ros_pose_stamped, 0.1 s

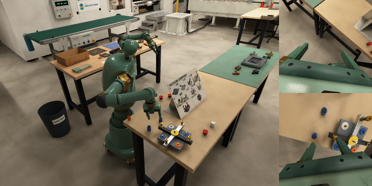R 341 -498 143, 18 6 -98, 98 -10 17, 69. L 369 435 277, 61 -10 -79, -17 -99 0, 110. Base. Camera 346 -1427 953, -9 83 -55, 100 8 -5
right_pose: {position: {x: 0.3411, y: -0.4975, z: 0.1432}, orientation: {x: 0.737, y: 0.669, z: 0.088, w: 0.037}}
right_gripper: {position: 0.0691}
left_pose: {position: {x: 0.3687, y: 0.4353, z: 0.2773}, orientation: {x: 0.942, y: -0.082, z: 0.324, w: 0.027}}
left_gripper: {position: 0.1100}
base: {forward: 0.0000, left: 0.0000, turn_left: 0.000}

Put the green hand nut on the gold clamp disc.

right_pose: {position: {x: 0.3418, y: -0.4592, z: 0.1390}, orientation: {x: 0.690, y: 0.722, z: 0.046, w: 0.027}}
left_pose: {position: {x: 0.3690, y: 0.4355, z: 0.2774}, orientation: {x: 0.942, y: -0.082, z: 0.325, w: 0.027}}
base: {forward: 0.0002, left: 0.0000, turn_left: 0.000}
